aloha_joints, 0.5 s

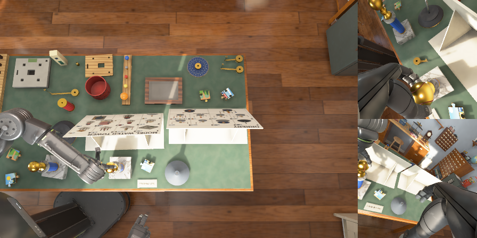R joints 107 93 -81 129 95 -75 17, 400 -325 1197, 0 0 -100, 93 36 0, 72, tips 13 -4 105, 20 81 106, 6 82 105, -8 34 55, -18 33 50. L joints 105 4 -112 96 108 -71 -132, 436 -62 1023, 42 -32 -85, 68 -50 53, 42, tips 14 -11 105, 21 -66 105, 5 -66 105, -8 -36 47, -18 -35 42. Torso joints 797. Base. Camera 651 -281 2115, 14 14 -98, 70 -71 0
[1.838, 0.078, -1.962, 1.678, 1.885, -1.237, -2.308, 0.52, 0.014, -0.011, 0.105, 0.021, -0.066, 0.105, 0.005, -0.066, 0.105, -0.008, -0.036, 0.047, -0.018, -0.035, 0.042, 1.873, 1.617, -1.422, 2.246, 1.657, -1.304, 0.303, 0.90, 0.013, -0.004, 0.105, 0.020, 0.081, 0.106, 0.006, 0.082, 0.105, -0.008, 0.034, 0.055, -0.018, 0.033, 0.050, 0.797, 0.000, 0.000, 0.000]

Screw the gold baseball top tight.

[1.844, 0.088, -1.964, 1.690, 1.869, -1.252, -2.547, 0.56, 0.014, -0.009, 0.105, 0.021, -0.067, 0.105, 0.005, -0.067, 0.105, -0.008, -0.036, 0.047, -0.018, -0.035, 0.042, 1.873, 1.619, -1.422, 2.245, 1.658, -1.305, 0.301, 0.90, 0.012, -0.003, 0.105, 0.020, 0.081, 0.106, 0.006, 0.081, 0.105, -0.008, 0.034, 0.055, -0.018, 0.033, 0.050, 0.797, 0.000, 0.000, 0.000]
